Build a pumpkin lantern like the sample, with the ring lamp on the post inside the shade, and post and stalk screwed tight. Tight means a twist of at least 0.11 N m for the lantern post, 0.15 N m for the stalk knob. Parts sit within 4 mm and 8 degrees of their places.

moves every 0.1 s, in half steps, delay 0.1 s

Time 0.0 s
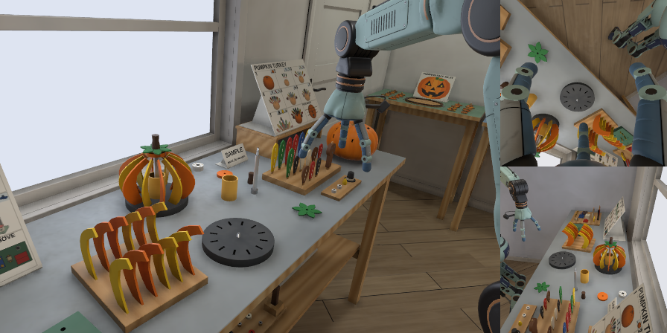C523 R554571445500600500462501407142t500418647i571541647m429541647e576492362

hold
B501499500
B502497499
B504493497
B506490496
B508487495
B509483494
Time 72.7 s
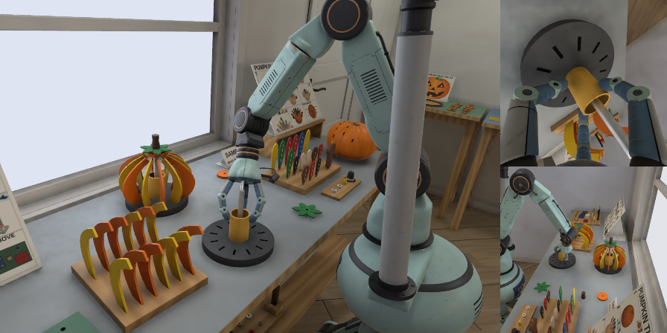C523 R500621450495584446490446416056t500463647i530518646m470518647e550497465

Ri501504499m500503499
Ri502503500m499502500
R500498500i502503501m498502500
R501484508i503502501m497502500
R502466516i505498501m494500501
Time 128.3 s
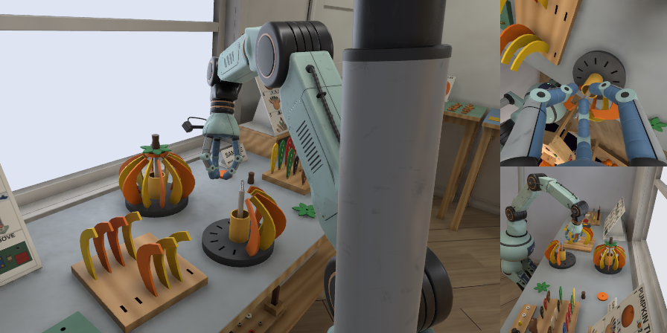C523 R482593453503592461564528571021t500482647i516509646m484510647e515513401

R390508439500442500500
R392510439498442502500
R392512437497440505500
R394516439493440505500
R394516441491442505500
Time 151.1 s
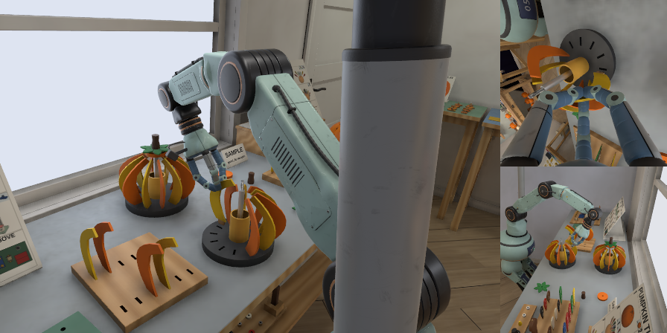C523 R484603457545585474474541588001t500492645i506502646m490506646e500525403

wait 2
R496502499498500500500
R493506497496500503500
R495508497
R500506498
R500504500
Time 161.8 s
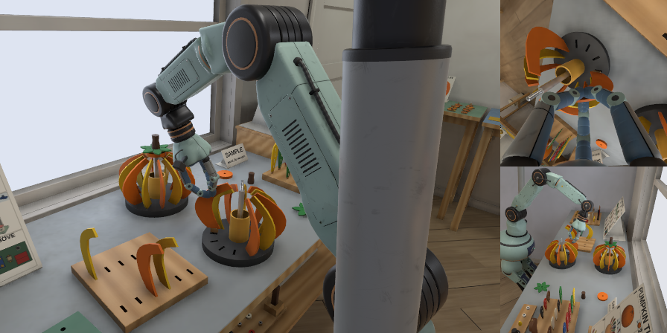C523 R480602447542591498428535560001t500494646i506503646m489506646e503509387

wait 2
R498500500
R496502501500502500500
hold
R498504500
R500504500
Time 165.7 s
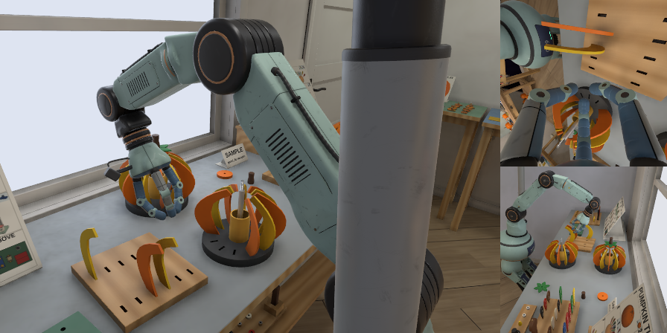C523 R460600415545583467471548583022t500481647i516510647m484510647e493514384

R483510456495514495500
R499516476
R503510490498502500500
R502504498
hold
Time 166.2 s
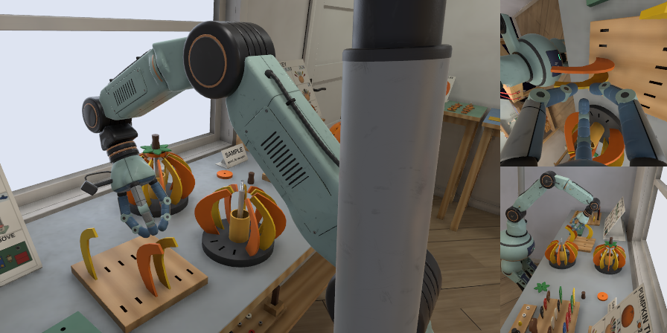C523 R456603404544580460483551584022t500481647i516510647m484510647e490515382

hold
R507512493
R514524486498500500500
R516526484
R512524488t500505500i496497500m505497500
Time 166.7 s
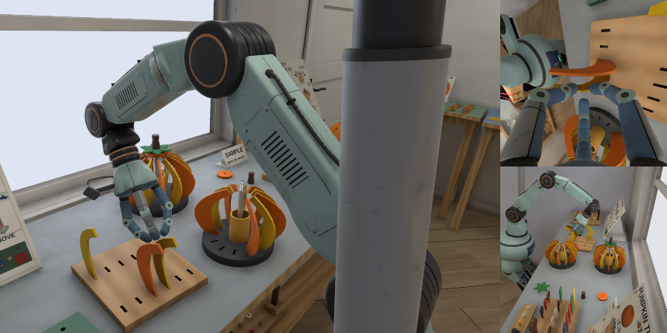C523 R457605403544580459484552584022t500481647i516510647m484510647e490515382

R507514493
Rt500505500i496497500m505497500
Rt500505500i495497500m505496500
Rt500505500i495498500m505496500
Rt500503500i495498500m501499499
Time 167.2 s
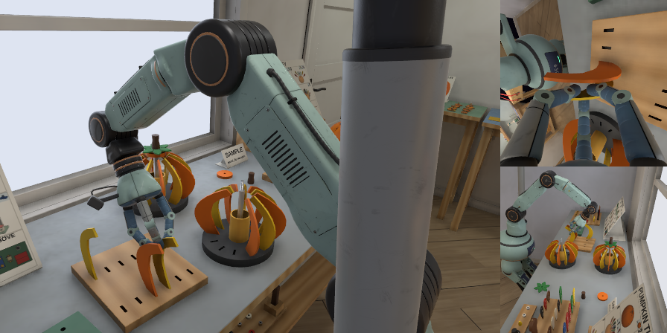C523 R459609401544580458483553583011t500487647i512507647m489507647e491514381

Rt500500499i494497499
Rt500499499i494497499
Rt500502499i497499499m504498498
Rt500508497i493496495m510494495
Rt500513495i487493491m517491491
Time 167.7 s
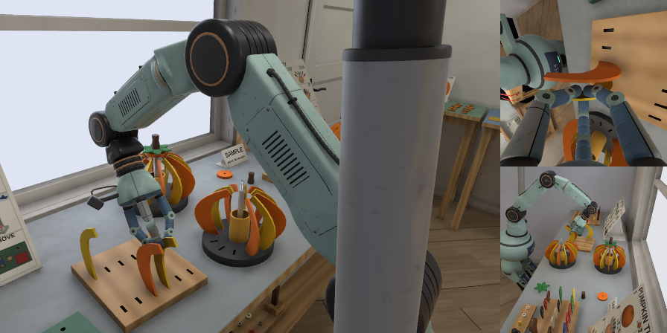C523 R459609401544580459483552584007t500488646i508503647m488507647e491514381

Rt500514492i483491487m521488487
R500498500t500513493i484492489m520488487
R500486500
R500472502500498500500
R508468511502488502500i484493490
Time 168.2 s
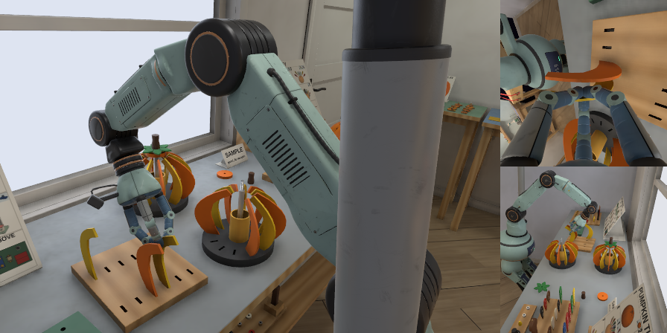C523 R459607401544580459483552584001t500492645i506502645m490506647e491514381

R518474526504474501500
R532480550504452501500
R545482570504432501500
R553484583506420499500m518487487
R557486587506416499500i484494490
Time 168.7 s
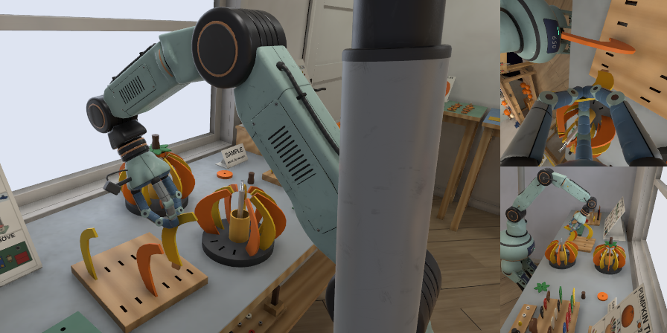C523 R466601412553582478455549574001t500492645i506502645m491506647e494510379

R557490585506418497500
R552494577507424495500
R541504561508438497500
R530514540506456497500
R517520520504476497500
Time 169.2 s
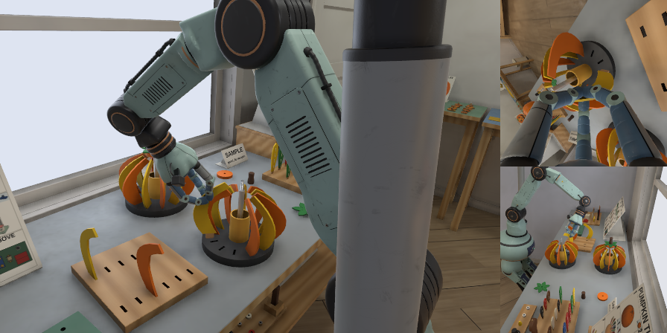C523 R480599434555581521418548530001t500492645i506502645m490506647e502502374

R505522507
R500516502502498500500
hold
hold
hold
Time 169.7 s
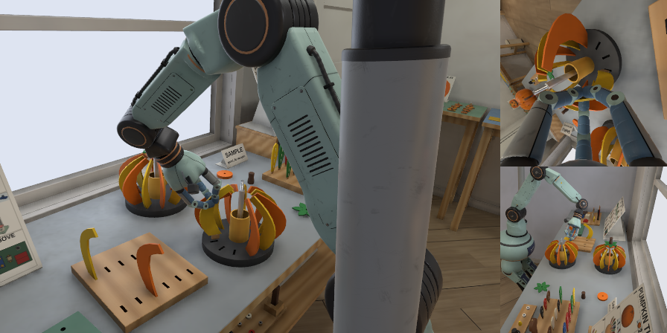C523 R482603437554579529416549522001t500492645i506502645m490506647e503502374

R498502500i484495490
R496506501
R496508501m518487487
R498508500
hold
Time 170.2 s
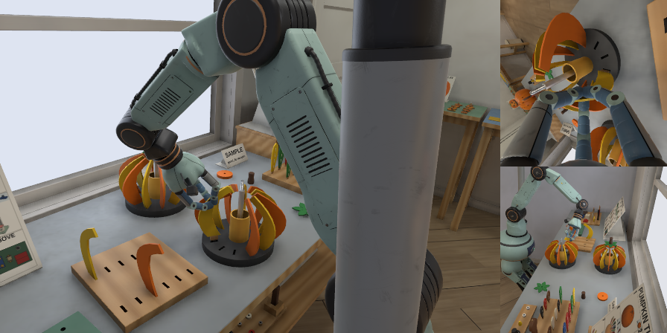C523 R481604437554579529416549522001t500492645i506502645m490506647e502503375

R500504500m519486487
R500504500
R500504500
R500506500i484495491
R502508500500500502500
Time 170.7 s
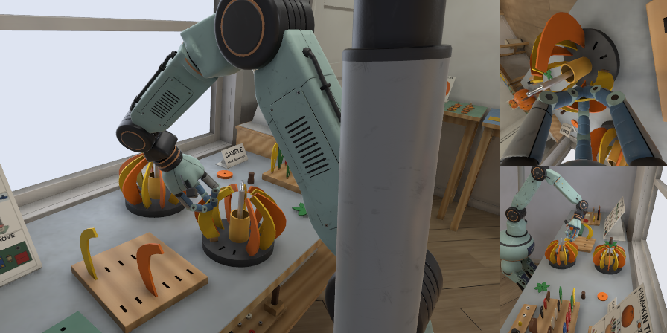C523 R481605437553579529416549522001t500492645i506502645m490506647e501503375

R504510499
R502510500502500502500
R502512500
R502510500500500502500m519486486
R500506500
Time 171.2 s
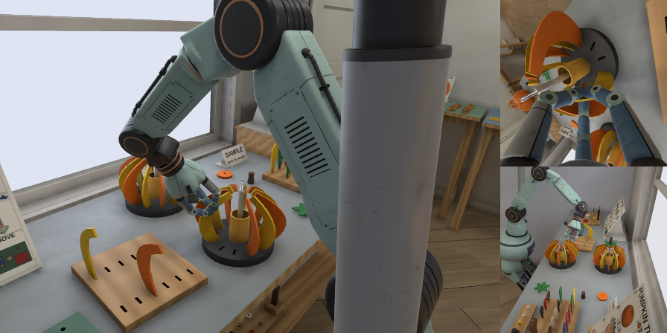C523 R482608437552580529415547523001t500492645i506502645m490506647e501503375

hold
R500502500i484493489
hold
Rt500508496i489495493m514490491
Rt500503499i497499498m504497498
Rt500499500i501501500m499501500
Rt500497500i503502500m497502500
Rt500495499i505504500m496503499
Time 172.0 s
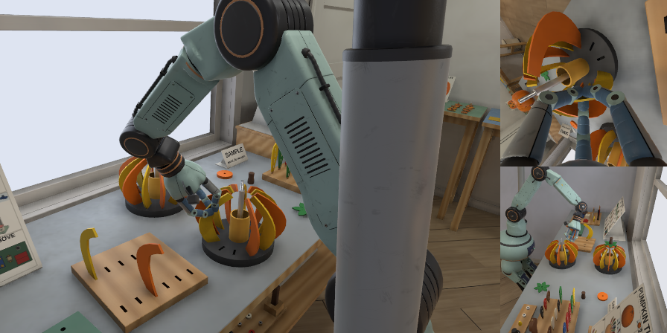C523 R482608437552580529415547523003t500491646i507502646m489506647e501503375

Rt500494500i507505500m495503499
Rt500494501i506505501m497502500
Ri504504501m499501500
R498496498
R489484494
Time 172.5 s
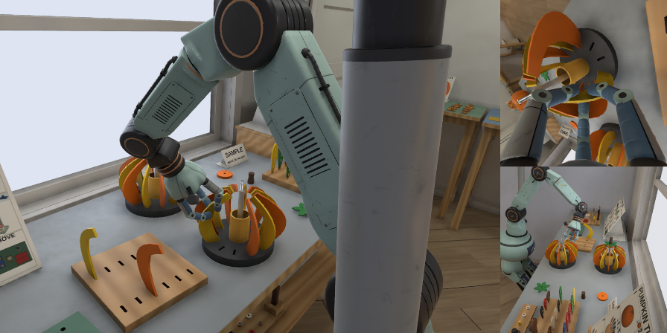C523 R482609437552580529415547523018t500484646i514507646m484509647e501504376

R480472489500502500500t500498500i502501501m499500500
R473472480500510502500m499500500
R465478467499524506500t500499500i501501500
R454486446496546513500
R443492427494566515500
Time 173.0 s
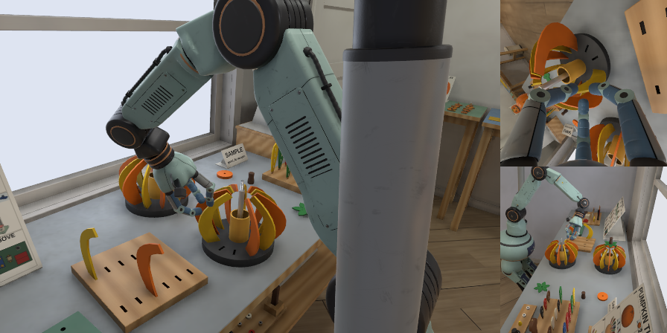C523 R476603432552582525416545530021t500481647i516509647m484509647e501503373

R435492416490578514500
R435488412487582510500m501500500
R435486416489580506500
R438486424490574501500
R451492438492560499500
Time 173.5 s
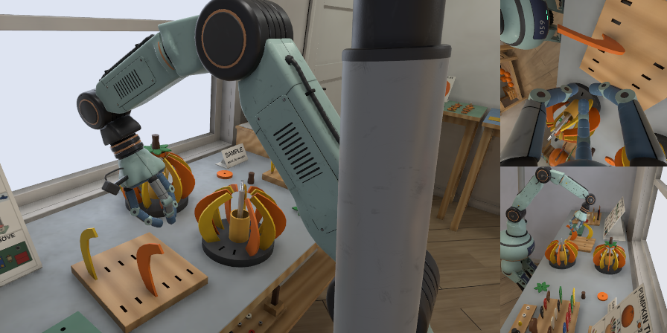C523 R459600409546587484450541576021t500482647i516509646m484509647e495508375

R465498455494546499500
R484506472496526499500
R498514486498512500500
R501510494
hold
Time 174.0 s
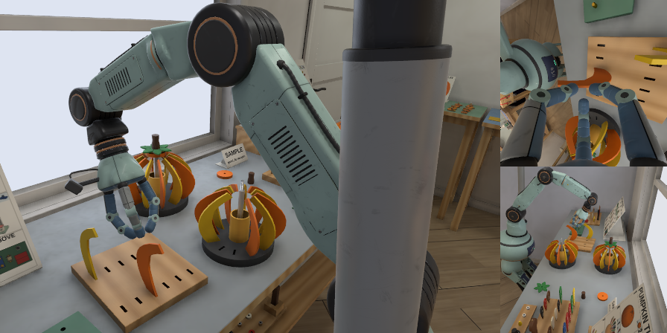C523 R451600398538586465479544587021t500482647i516509646m484509647e493509376

hold
R502504500
R507514495
R511526490
R512528488
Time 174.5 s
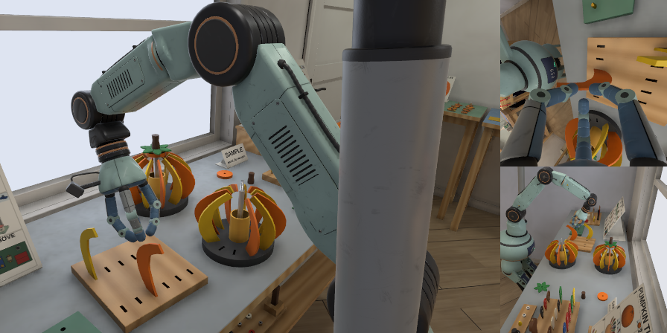C523 R452602397537586465479545587021t500482647i516509646m484509647e493509376

R510526488t500505500i496498500m504497500
R507516493
Rt500505500i496498500m505497500
Rt500505500i496497500m505497500
Rt500505500i496497500m505498500
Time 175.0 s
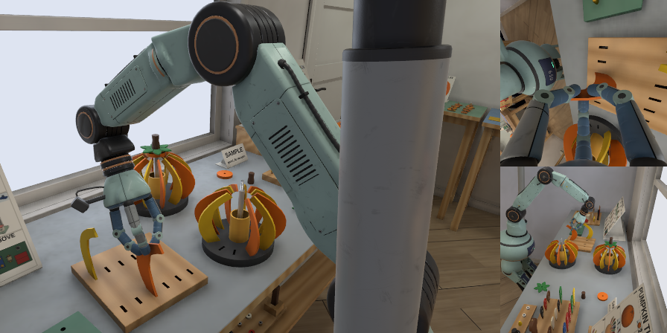C523 R454607395537586465479545587012t500486647i512508646m488507647e493509375

Rt500503500i496497500m501500500
Rt500499500i495497500
Ri495498500
Ri494497500
Rt500506498i495498497m507496497
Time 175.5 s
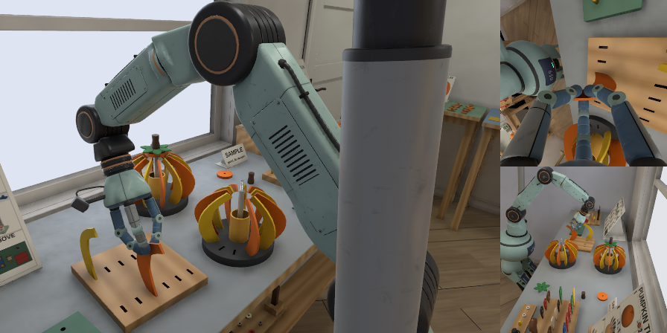C523 R454607395537586465479545587007t500488647i508504647m488507648e493509375

Rt500511495i489495492m514492492
Rt500515492i484492487m520489487
R500496500t500514492i483492488m520489487
R500484500i484492489
R502470502500498500500
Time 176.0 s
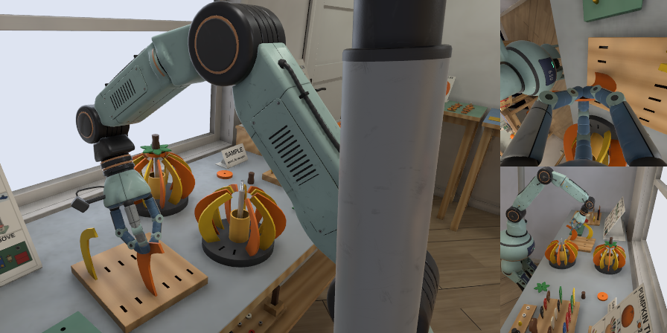C523 R454607395537586465479545587001t500492645i506502645m490506647e493509375

R512466514501482504500
R526468528503464508500
R544476540506442511500
R558484550508422515500
R564488553508414513500
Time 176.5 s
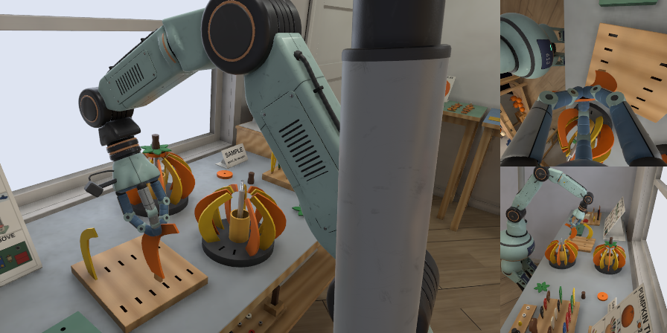C523 R459599401540589477455541579001t500492645i506502645m490506647e499504372

R566492553510412511500
R564494553511412504500
R564496553512410500500
R565498555513412494500
R563500556517416489500
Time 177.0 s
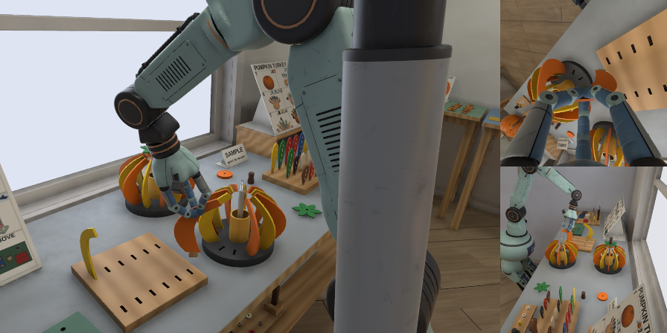C523 R477597417535592517408531521001t500492645i506502645m490506647e514493363

R552506549514430488500
R536512539510450488500
R518518524507472491500
R505522507
R500516500502498500500
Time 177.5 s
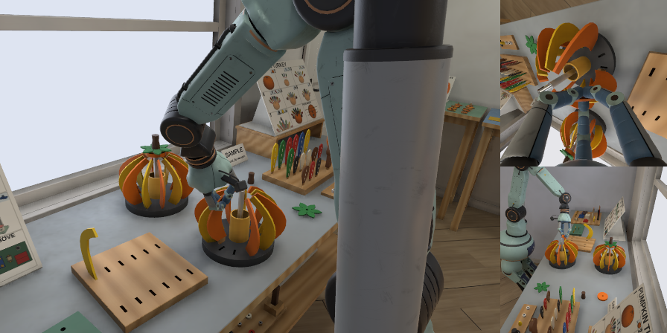C523 R489599429527586543412540474001t500492645i506502645m490506647e522489359

hold
hold
hold
R500502500
R500506500500498500500
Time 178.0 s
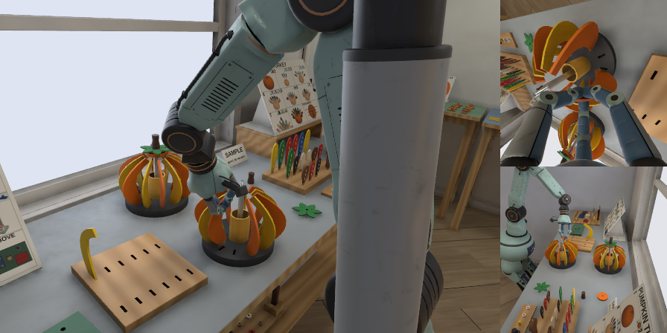C523 R489601429526586544413541473001t500492645i506502645m490506647e522489359

R500506500
R500506500
hold
R500504500
R500504500
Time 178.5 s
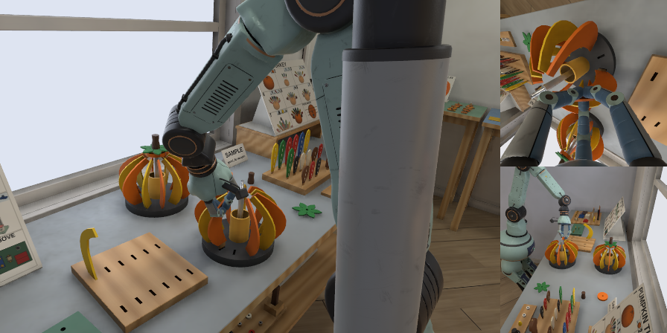C523 R489603429526586545413541472001t500492645i506502645m490506647e521490360

R500504500
R500506500
R500508500
R500510500
R500512500
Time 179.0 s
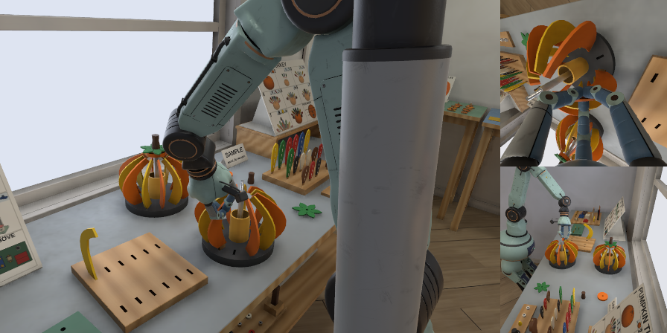C523 R489604429526586545413541472001t500492645i506502645m490506647e520490361

R498512500
R498510500
hold
hold
Rt500510495i487494492m515491491
Rt500504498i495498497m506496497
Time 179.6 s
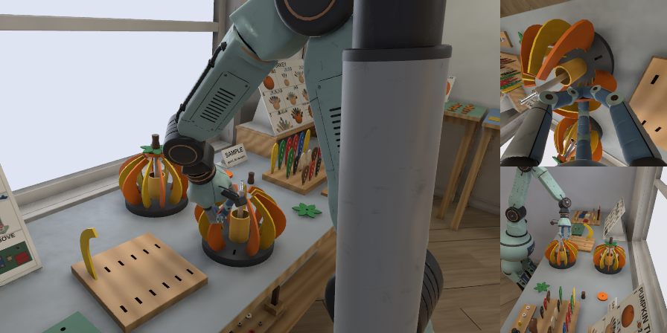C523 R488607429526586545413541472001t500492645i506502646m490506647e519491362

Rt500499500i501500500m499500500
Rt500497500i503501500m498502500
Rt500495500i504502500m496502500
Rt500494500i507505500m495503499
Rt500494501i507505501
Rm499501500
R500498498i503503501
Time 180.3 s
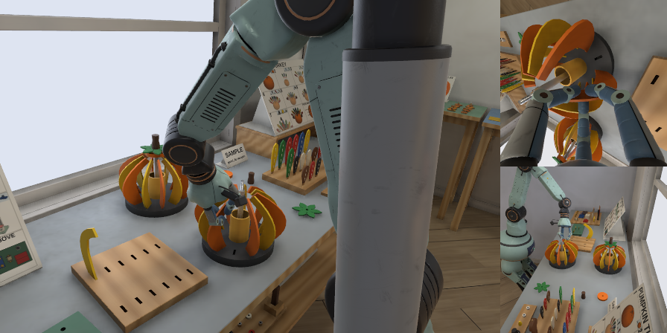C523 R488607429526586545413541472015t500485646i512506646m484509646e519491362

R497486492t500499500
R490472485t500498500i501502500m500500499
R479472483498506500500i501501500m499500500
R467478485496518503500m499500500
R438486489491538507500
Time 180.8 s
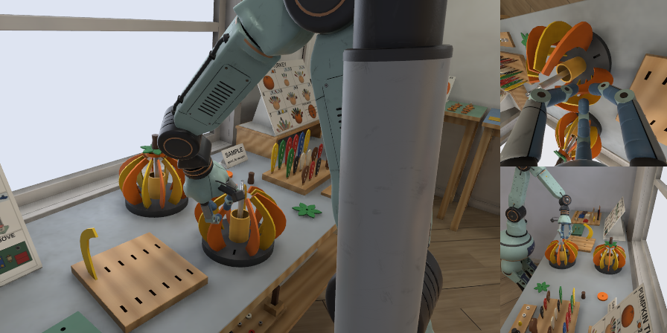C523 R486602427526586544412540474020t500482646i515509647m484509646e520490360

R409492489485558510500
R391494488482572513500
R385494486484580512500
R385494484487582508500
R384494481488584504500
